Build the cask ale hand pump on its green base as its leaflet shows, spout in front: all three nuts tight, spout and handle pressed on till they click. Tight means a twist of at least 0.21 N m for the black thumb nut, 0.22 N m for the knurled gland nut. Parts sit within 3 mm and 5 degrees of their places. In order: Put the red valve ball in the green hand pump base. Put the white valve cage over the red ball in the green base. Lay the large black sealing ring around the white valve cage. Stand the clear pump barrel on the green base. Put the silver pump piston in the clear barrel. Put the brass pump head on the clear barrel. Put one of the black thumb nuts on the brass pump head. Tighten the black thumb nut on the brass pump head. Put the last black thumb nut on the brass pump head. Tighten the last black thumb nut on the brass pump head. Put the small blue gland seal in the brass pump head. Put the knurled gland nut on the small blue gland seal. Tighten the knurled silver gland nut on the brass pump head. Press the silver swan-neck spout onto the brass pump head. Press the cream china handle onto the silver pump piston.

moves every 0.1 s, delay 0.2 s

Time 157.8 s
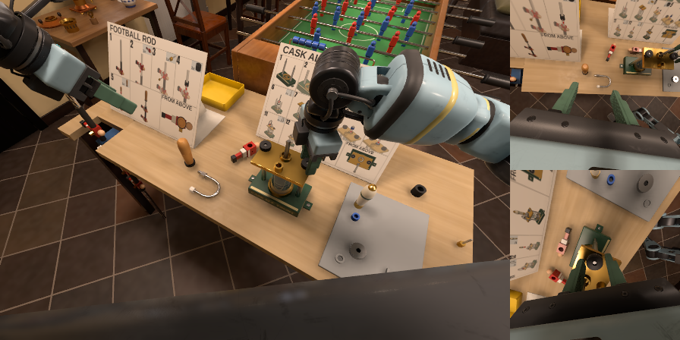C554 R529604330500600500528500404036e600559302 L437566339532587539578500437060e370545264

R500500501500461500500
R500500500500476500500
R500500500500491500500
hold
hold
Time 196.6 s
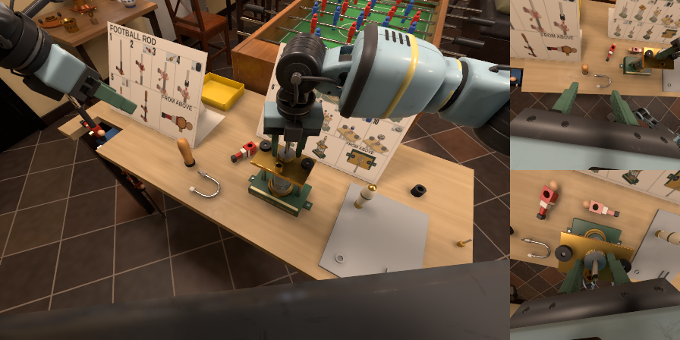C554 R517602337500600500597500523044e589546308 L437566339532587539578500437060e370545264

hold
hold
hold
R500500500500500500483
hold
hold
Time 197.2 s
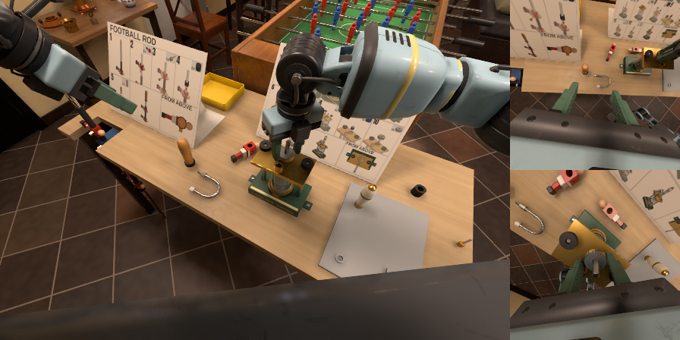C554 R517602337500600500592500539044e589546308 L437566339532587539578500437060e370545264

R499500500
R499500500500511501500
R499500500500531501500e500498500
R499500500500544500500
R499500500500548501500
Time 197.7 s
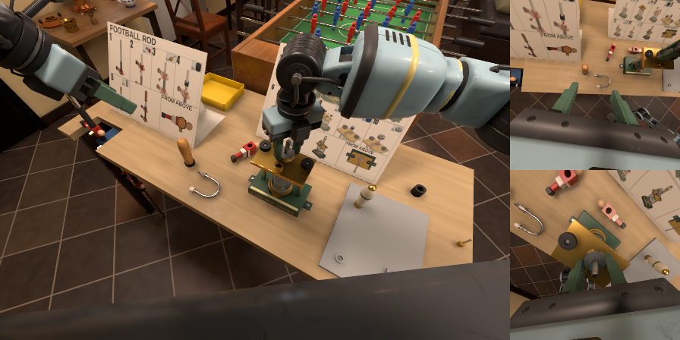C554 R518602337500600500596499527037e589546308 L437566339532587539578500437060e370545264

R499500500500549501500
R500500500500549501500
R500500500500550501500
R500500500500549501500e501500500
R501500500500549500500
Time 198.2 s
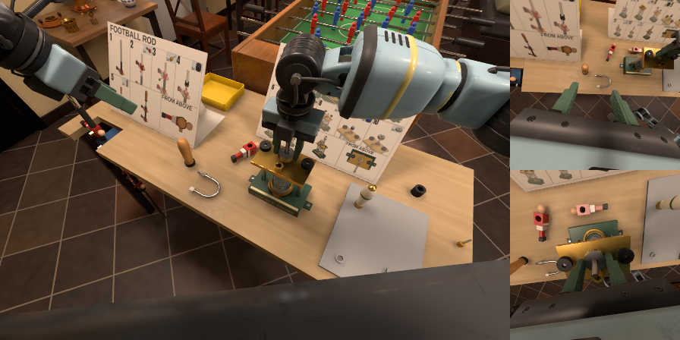C554 R517602337500600500575500434037e589548308 L437566339532587539578500437060e371545264

R501500500500549500500
R501500500500539500500
R501499499500519500500
R501499499500505500514
R501499499500500500507
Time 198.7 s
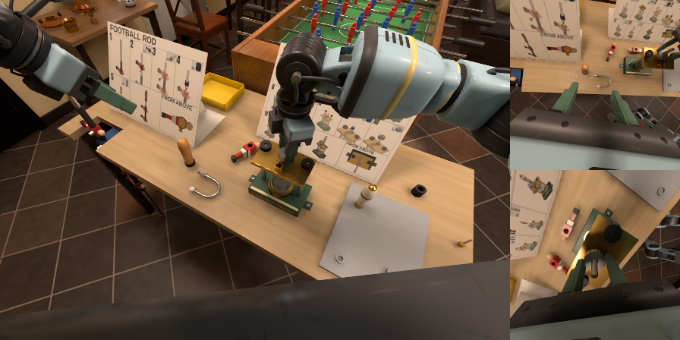C554 R517602337500600500515500401037e589548308 L437566338532587539578500437060e371545264

hold
hold
R500501501500489500500
R500501500500469500500
R500500500500456500500
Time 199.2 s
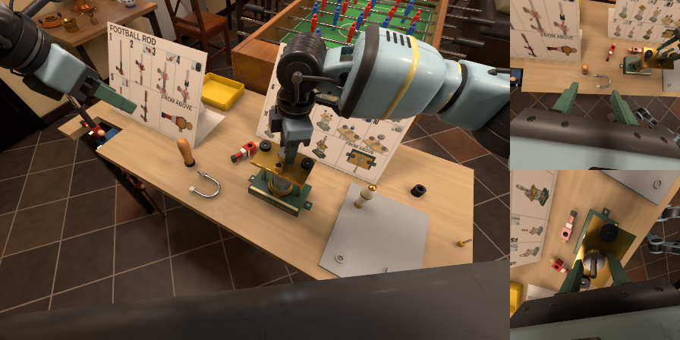C554 R517602337500600500519500402044e589548308 L437566339532587539578500437060e370545264

R500500500501452500500
R500500500501451500500e500495500
R500500500500451500500
R500499500500451500500
R500501500500451500500
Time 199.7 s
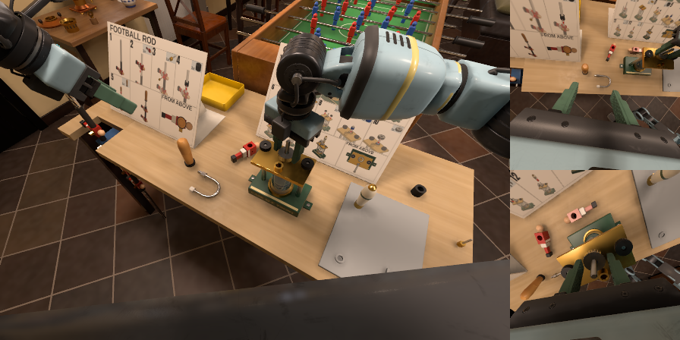C554 R517602337500600500583500444044e589547308 L437566339532587539578500437060e370545264

R500500500500451500500
R500500500500450500500
R500500500500462500500
R500500500500482500500
R500500500500495500500
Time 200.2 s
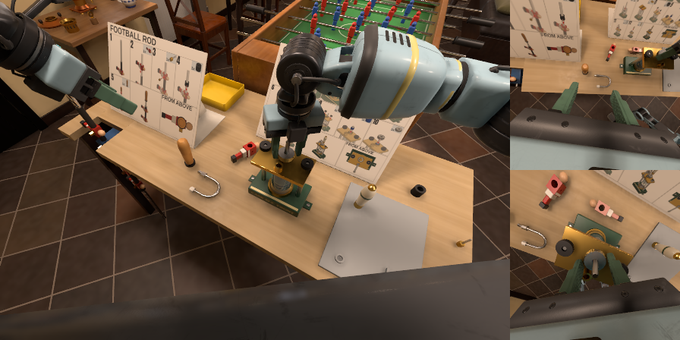C554 R517602337500600500595500531044e589547308 L437566339532587539578500437060e370545264

hold
hold
R500500500500501500484
hold
hold
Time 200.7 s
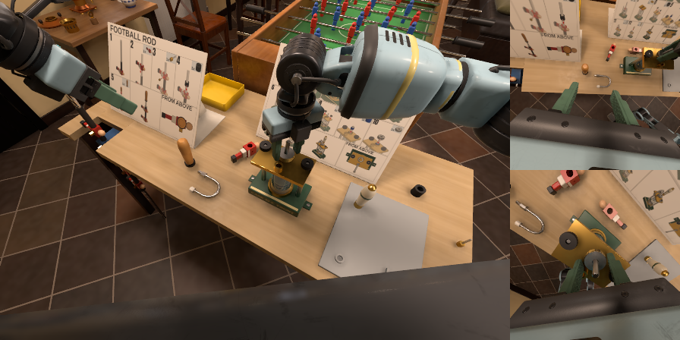C554 R517602337500600500592500539038e589547308 L437566339532587539578500437060e370545264

hold
R499500500500503500500
R499500500500520500500
R499500500500539500500e500499500
R500500500500548500500
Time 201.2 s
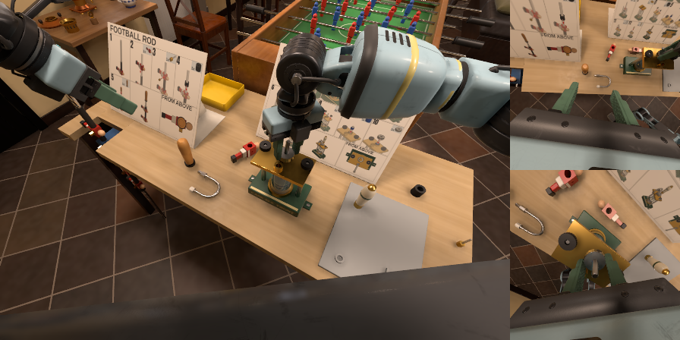C554 R517602337500600500596500527036e589547308 L437566339532587539578500437060e370545264

R500500500500549500500
R500500500500548500500
R500500500500549500500
R500500500500549500500e500500500
R500500499500549500500
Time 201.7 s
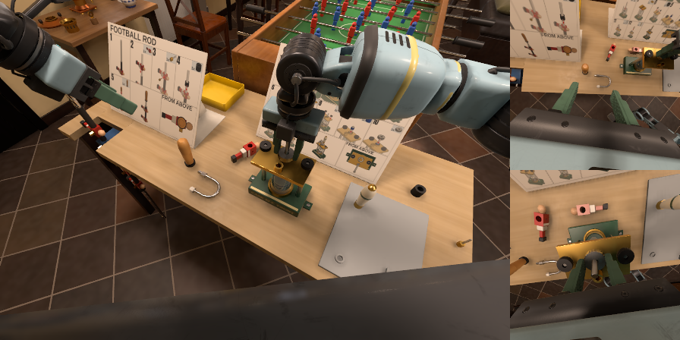C554 R517602337500600500581500441036e589548308 L437566339532587539578500437060e370545264

R500500499500549500500
R501500499500546500500
R501500499500529500500
R501500499500511500500
hold
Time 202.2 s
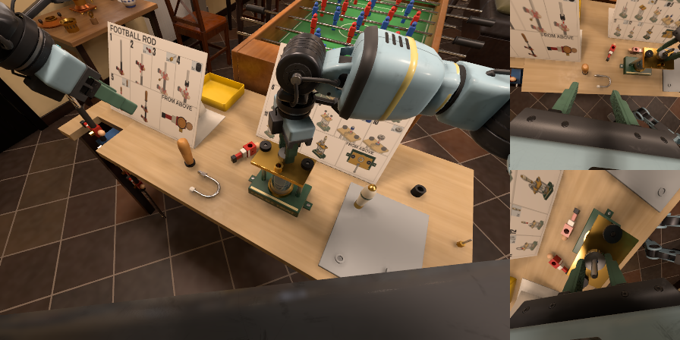C554 R517602337500600500515500401036e589548308 L437566339532587539578500437060e371545264

hold
R501500499500500500515
R501500499500500500508
hold
R500501500500499500500
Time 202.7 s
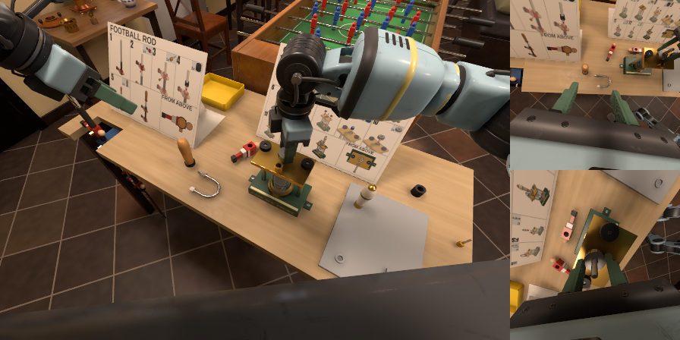C554 R518602337500600500513500401044e589548308 L437566339532587539578500437060e370545264

R500501500500496500500
R500500500500479500500
R500499500500461500500
R500499500500453500500e499495501
R500500500500451500500
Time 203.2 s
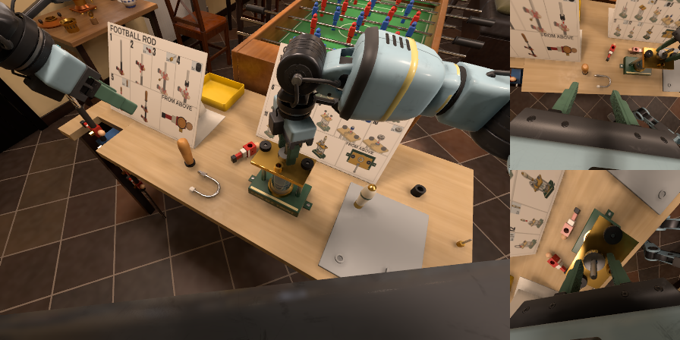C554 R518602337500600500542500409044e589548308 L437566339532587539578500437060e370545264

R499500500500451500500
R499500500500451500500
R500500500500451500500
R500500501500450500500
R500499500500451500500
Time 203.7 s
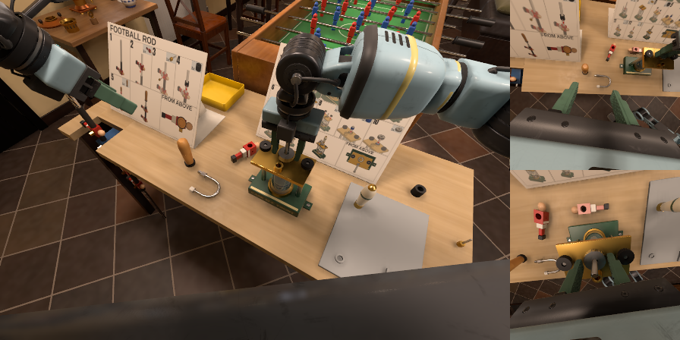C554 R517602337500600500598500478044e589547308 L437566339532587539578500437060e370545264

R500500500500455500500e500495500
R500500500500471500500
hold
hold
hold
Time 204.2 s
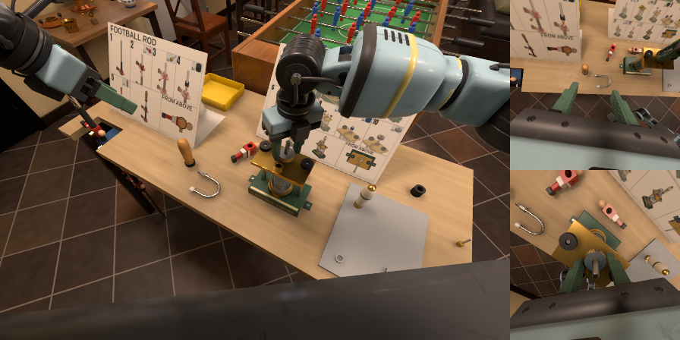C554 R517602337500600500592500539044e589546308 L437566339532587539578500437060e370545264

R500500500500500500484
hold
hold
hold
R499500500500511500500
R499500500500530500500
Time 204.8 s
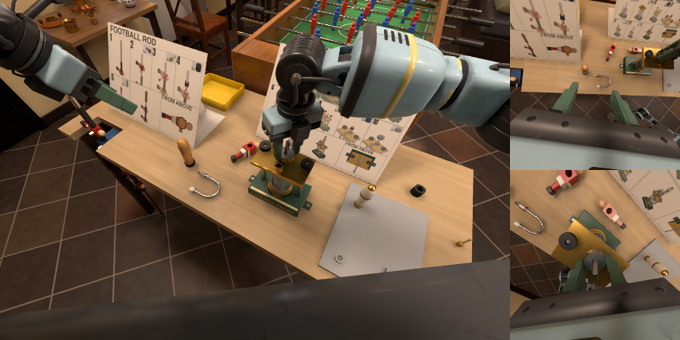C554 R517602338500600500592500539037e589546308 L437566339532587539578500437060e370545264

R499500500500544500500
R499500500500549500500
R499500500500550500500
R499500500500549500500
R500500500500549500500
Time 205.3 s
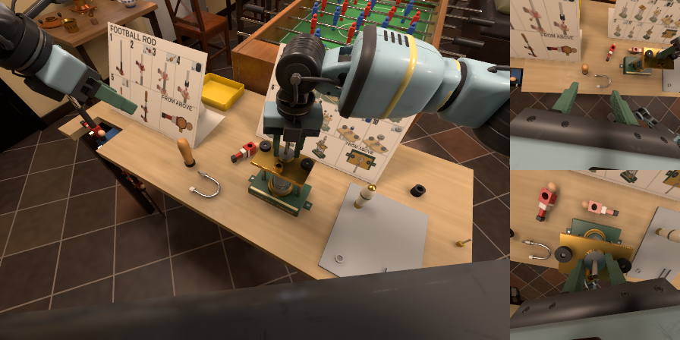C554 R517602338500600500594500465037e588547308 L437566339532587539578500437060e370545264

R500500500500549500500e501499500
R500500500500550500500
R500500500500549500500
R500500500500538500500
R500500500500518500500
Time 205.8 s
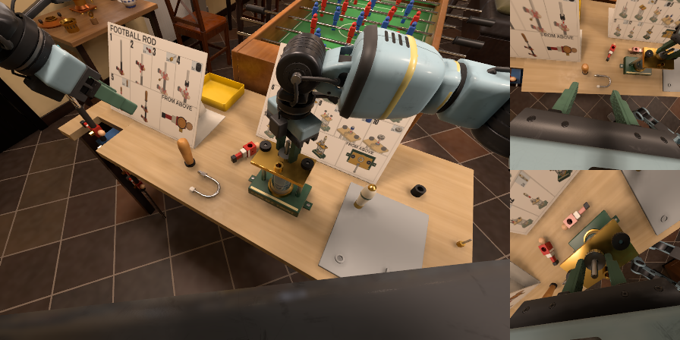C554 R517602337500600500529500404037e589548308 L437566339532587539578500437060e370545264

R500500500500505500514
R500500500500501500507
hold
hold
R500500500500488500500
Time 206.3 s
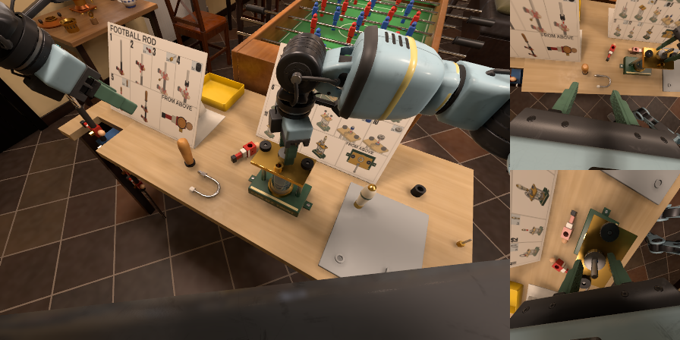C554 R517602338500600500513500401044e589548308 L437566339532587539578500437060e370545264

R500500500500469500500
R500500500501456500500
R500500500501452500500
R500499500500451500500
R500499500500451500500e499495501
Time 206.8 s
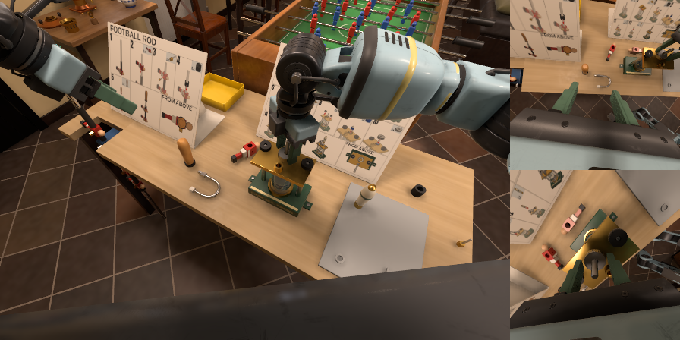C554 R517602337500600500557500418044e589548308 L437566339532587539578500437060e370545264

R500500500500451500500
R500500500500451500500
R500500499500451500500
R500500499500451500500
R501500500500461500500
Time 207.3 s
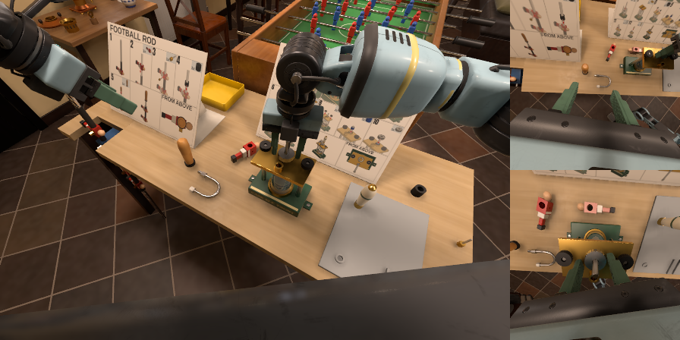C554 R517602337500600500600500496044e589546308 L437566339532587539578500437060e370545264

R501501500500481500500
hold
R500500500
R500500500500500500484
hold
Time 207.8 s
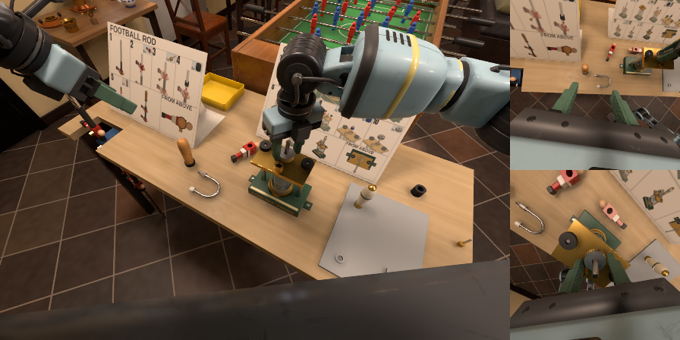C554 R517602337500600500592500539044e589546308 L437566339532587539578500437060e370545264

hold
R499500500
R499500500500504500500
R499500500500521500500
R500500500500539500500e500498500
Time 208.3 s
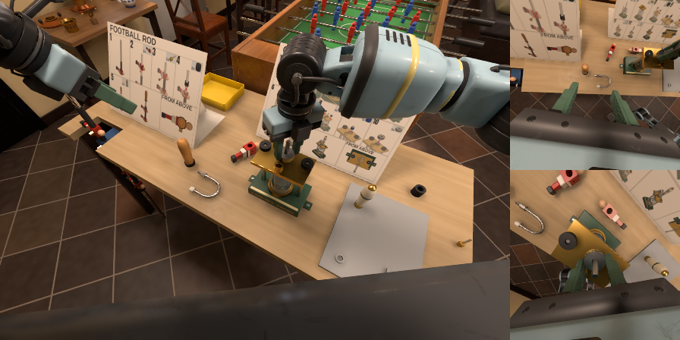C554 R517602337500600500593500537036e589546308 L437566339532587539578500437060e370545264

R500500500500547500500
R500500500500549500500
R500500500500548500500
R499500500500549500500
R500500500500549500500
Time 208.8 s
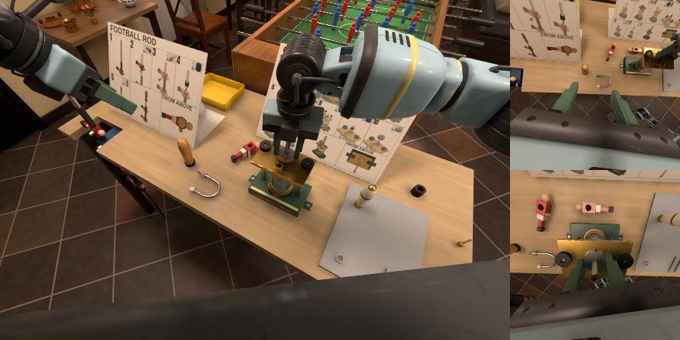C554 R517602337500600500590500457036e589547308 L437566339532587539578500437060e370545264

R500500500500549500500
R500500500500550500500e501499500
R500500500500546500500
R500500499500529500500
R500500499500511500500
